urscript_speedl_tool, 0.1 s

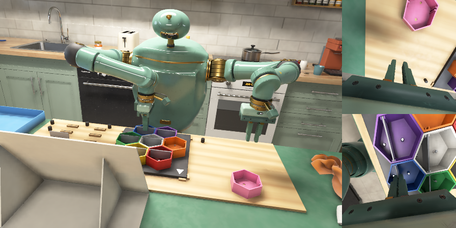R -76 471 863, 0 100 0, -12 0 -99, 2. L 313 414 722, 0 100 0, -99 0 12, 18. Base. Camera 531, 3 42 91, 100 -6 0

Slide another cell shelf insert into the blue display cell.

speedl(in_tool([-0.009, -0.002, 0.003, 0.00, 0.00, 0.00]), a=5) # right
rq_move(255) # right
speedl(in_tool([0.000, 0.000, 0.000, 0.00, 0.00, 0.00]), a=5) # left
rq_move(213) # left
set_base([0.000, 0.000, 0.00])
